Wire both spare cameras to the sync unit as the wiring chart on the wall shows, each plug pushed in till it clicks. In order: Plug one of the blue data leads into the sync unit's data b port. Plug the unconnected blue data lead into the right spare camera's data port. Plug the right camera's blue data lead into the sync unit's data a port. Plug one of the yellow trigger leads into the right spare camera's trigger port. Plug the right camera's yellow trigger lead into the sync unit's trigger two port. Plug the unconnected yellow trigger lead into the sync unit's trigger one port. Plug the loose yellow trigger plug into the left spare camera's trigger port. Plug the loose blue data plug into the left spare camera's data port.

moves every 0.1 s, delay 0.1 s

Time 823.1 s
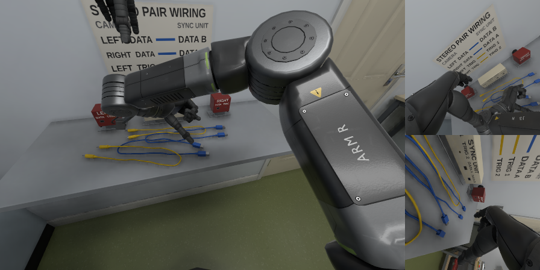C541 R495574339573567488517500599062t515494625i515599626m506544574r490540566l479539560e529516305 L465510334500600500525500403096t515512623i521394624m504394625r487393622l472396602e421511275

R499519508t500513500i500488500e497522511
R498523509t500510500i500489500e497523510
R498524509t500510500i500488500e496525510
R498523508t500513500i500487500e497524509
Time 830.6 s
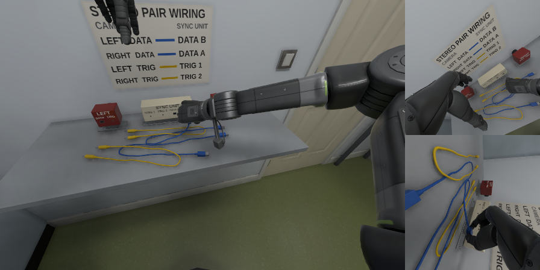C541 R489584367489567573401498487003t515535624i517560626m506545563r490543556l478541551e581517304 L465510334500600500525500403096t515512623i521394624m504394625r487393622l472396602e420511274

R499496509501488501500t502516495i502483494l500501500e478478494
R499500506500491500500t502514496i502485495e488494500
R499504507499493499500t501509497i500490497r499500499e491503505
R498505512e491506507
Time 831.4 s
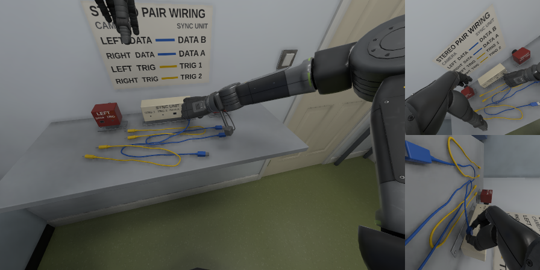C541 R488586375474567570405497468003t515534624i515561626m506545563r489543556l478542551e572514306 L465510334500600500525500403096t515512623i521394624m504394625r487393622l472396602e421511274

hold
hold
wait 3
R499498499
hold
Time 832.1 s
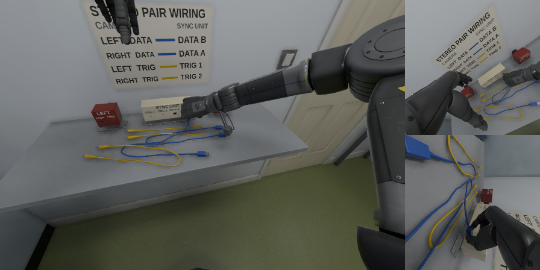C541 R487586376474567570405497469003t515534624i515561626m506545563r489543556l478542551e572514306 L465510334500600500525500403096t515512623i521394624m504394625r487393622l472396602e421511274

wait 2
R498498500500497499500
R496497501500496499500e494501502
R496498502500497499500e495503503
R498499502e499505503
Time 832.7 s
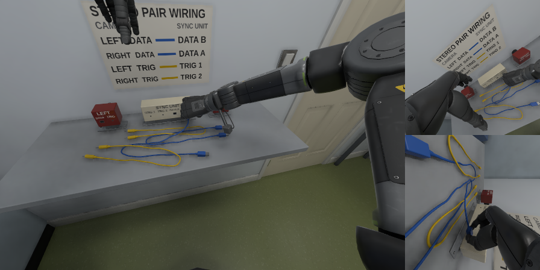C541 R486586376473567569406498465003t515534624i515561626m506545563r489543556l478542551e570514306 L465510334500600500525500403096t515512623i521394624m504394625r487393622l472396602e421511274

R499500502
R499499503
R498499503
R499498504e499505503
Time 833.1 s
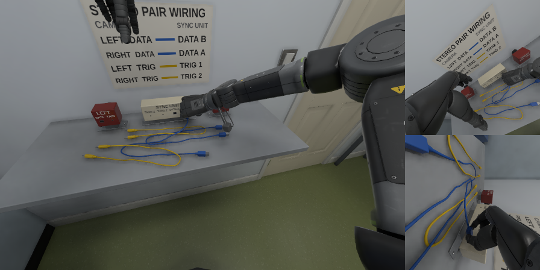C541 R486586378473567569406498465003t516535624i515561626m506545563r489543556l478542551e570515307 L465510334500600500525500403096t515512623i521394624m504394625r487393622l472396602e421511274

R499498505501500500500t500511497i502488496
R499498507t499513496i502486495
Rt499514496i503484495
Rt499515495i503484494
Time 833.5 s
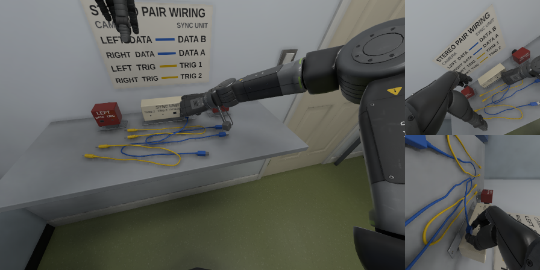C541 R486585379473567569406498465000t517537624i516559625m506545563r489543556l478542551e570516308 L465510334500600500525500403096t515512623i521394624m504394625r487393622l472396602e421511274

Rt499516494i503483494
Ri503483493
hold
Rt501514494i502483493
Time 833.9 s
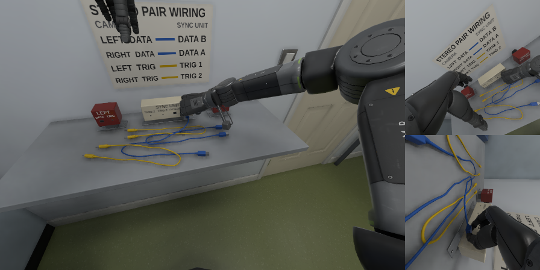C541 R486585379473567569406498465000t515539623i518558625m506545563r489543556l478542551e570516308 L465510334500600500525500403096t515512623i521394624m504394625r487393622l472396602e421511274

hold
hold
Rt503516494
hold
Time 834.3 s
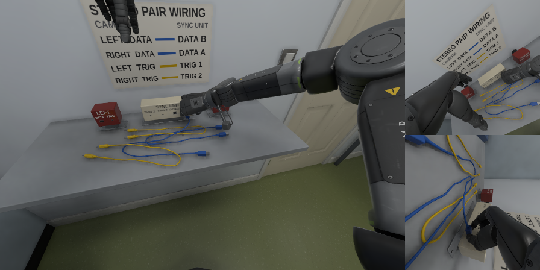C541 R486585379473567569406498465000t515537623i517558625m506545563r489543556l478542551e570516308 L465510334500600500525500403096t515512623i521394624m504394625r487393622l472396602e421511274

hold
hold
hold
hold
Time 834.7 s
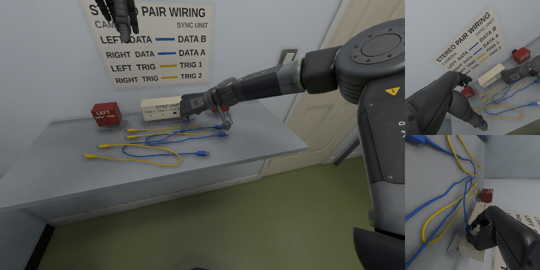C541 R486585379473567569406498465000t515536623i517558625m506545563r489543556l478542551e570516308 L465510334500600500525500403096t515512623i521394624m504394625r487393622l472396602e421511274

hold
hold
hold
hold
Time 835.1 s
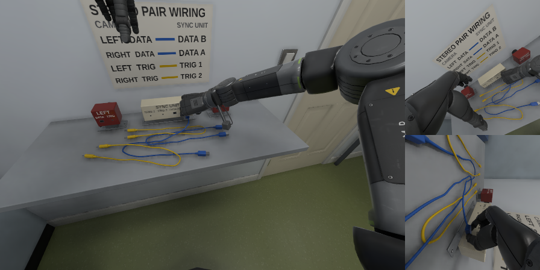C541 R486585379473567569406498465000t515536624i517558625m506545563r489543556l478542551e570516307 L465510334500600500525500403096t515512623i521394624m504394625r487393622l472396602e421511274

hold
hold
hold
Rt503517494i502483494
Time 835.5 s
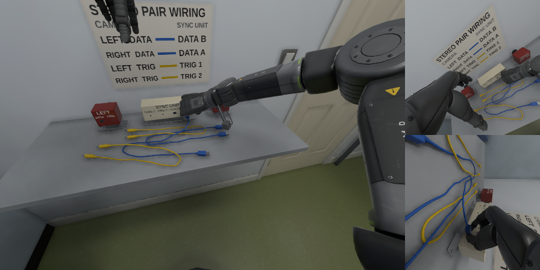C541 R486585379473567569406498465000t515536624i517558625m506545563r489543556l478542551e570516307 L465510334500600500525500403096t515512623i521394624m504394625r487393622l472396602e421511274

hold
hold
hold
Rt501511496i502487495
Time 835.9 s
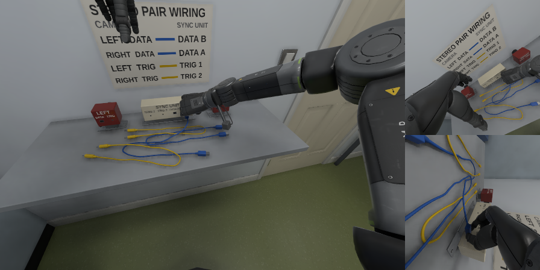C541 R486585380473567569406498465000t517537624i516559626m506545563r489543556l478542551e570516307 L465510334500600500525500403096t515512623i521394624m504394625r487393622l472396602e421511274

Rt499506498i501492497
hold
hold
hold
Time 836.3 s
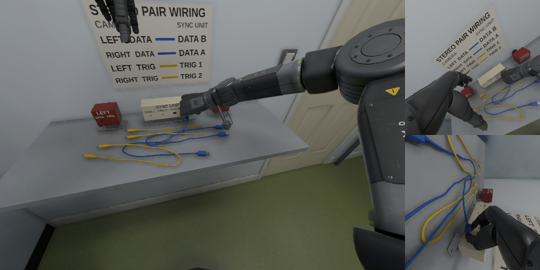C541 R486585380473567569406498465001t517536624i516559625m506545563r489543556l478542551e570516307 L465510334500600500525500403096t515512623i521394624m504394625r487393622l472396602e421511274

hold
hold
hold
hold
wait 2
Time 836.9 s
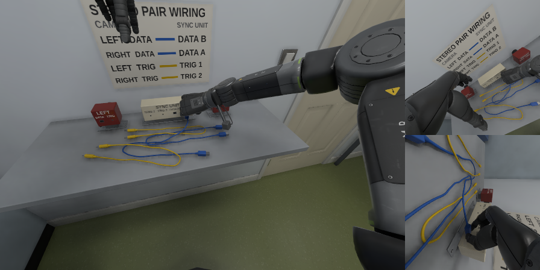C541 R486585380473567569406498465001t517536624i516559625m506545563r489543556l478542551e570516307 L465510334500600500525500403096t515512623i521394624m504394625r487393622l472396602e421511274

hold
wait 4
Rt498507498
hold
hold
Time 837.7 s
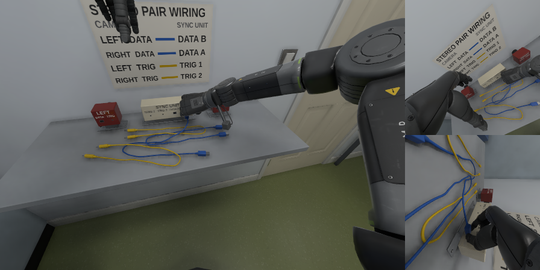C541 R486585379473567569406498465001t515536624i516559625m506545563r489543556l478542551e570516307 L465510334500600500525500403096t515512623i521394624m504394625r487393622l472396602e421511274

hold
hold
hold
hold
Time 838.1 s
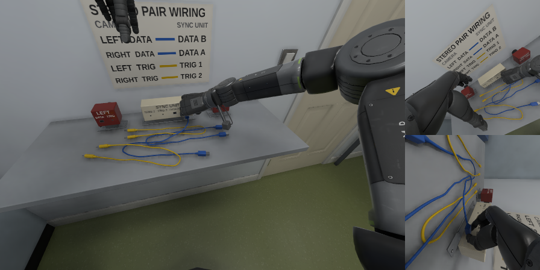C541 R486585379473567569406498465001t515536624i516559625m506545563r489543556l478542551e570516307 L465510334500600500525500403096t515512623i521394624m504394625r487393622l472396602e421511274

hold
hold
hold
hold
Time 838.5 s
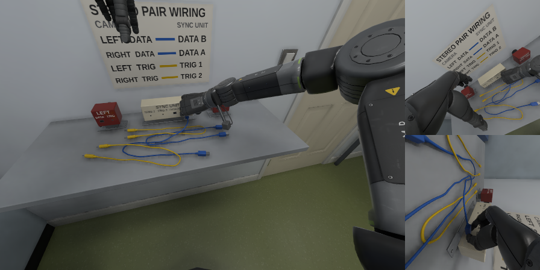C541 R486585379473567569406498465001t515536624i516559625m506545563r489543556l478542551e570516307 L465510334500600500525500403096t515512623i521394624m504394625r487393622l472396602e421511274

hold
hold
hold
Rt501508498
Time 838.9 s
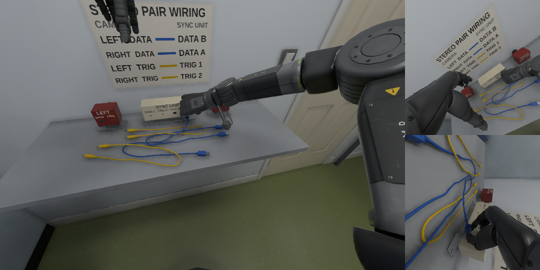C541 R486585380473567569406498465001t515536624i516559625m506545563r489543556l478542551e570516307 L465510334500600500525500403096t515512623i521394624m504394625r487393622l472396602e421511274

hold
hold
hold
hold
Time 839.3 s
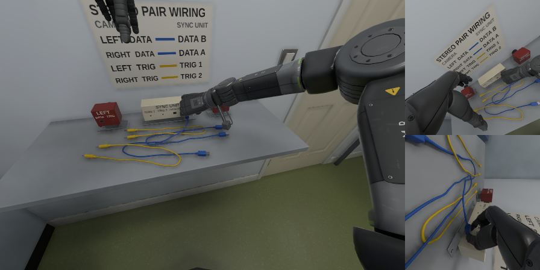C541 R486585380473567569406498465001t515536624i516559625m506545563r489543556l478542551e570516307 L465510334500600500525500403096t515512623i521394624m504394625r487393622l472396602e421511274

hold
hold
hold
hold
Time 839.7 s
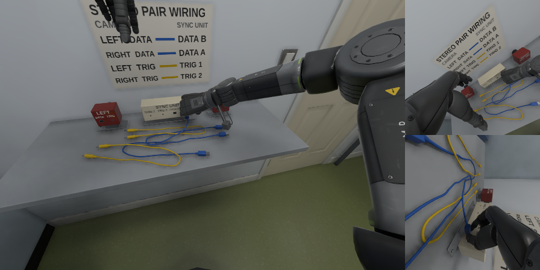C541 R486585379473567569406498465001t515536624i516559625m506545563r489543556l478542551e570516307 L465510334500600500525500403096t515512623i521394624m504394625r487393622l472396602e421511274

hold
hold
hold
hold
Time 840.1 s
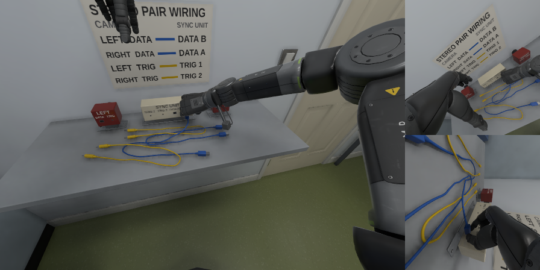C541 R486585379473567569406498465001t515536624i516559626m506545563r489543556l478542551e570516307 L465510334500600500525500403096t515512623i521394624m504394625r487393622l472396602e421511274

hold
R500498497
hold
R500498496
